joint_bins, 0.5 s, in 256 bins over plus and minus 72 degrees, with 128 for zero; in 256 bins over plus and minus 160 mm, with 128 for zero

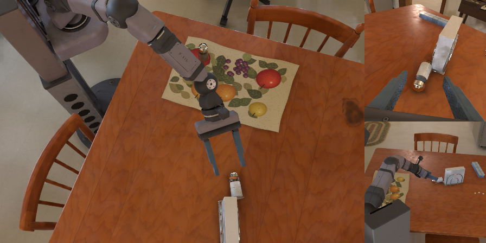R joints 59 61 66 -83 31 106, 305 -685 80, -11 -81 -58, -99 13 0, 76. Torso joints 716. Camera 115 -861 1166, 11 33 -94, 90 -44 -5

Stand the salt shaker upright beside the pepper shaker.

128 136 120 120 130 135 151 128
